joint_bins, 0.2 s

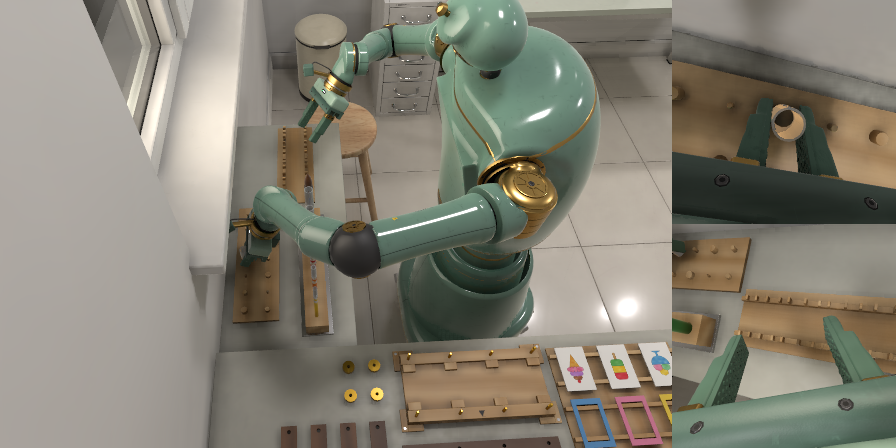R joints 43 54 -32 141 77 -95 -106, 481 -184 876, 57 34 -75, 34 -92 -17, 66. L joints 110 20 -122 85 -126 61 61, 647 119 767, 42 0 -91, 1 -100 0, 21. Torso joints 202. Base. Camera 483 788 1809, -4 -58 -81, -100 7 0

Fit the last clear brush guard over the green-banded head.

128 128 128 128 128 128 128 154 128 128 128 128 128 128 128 1 128 128 128 128
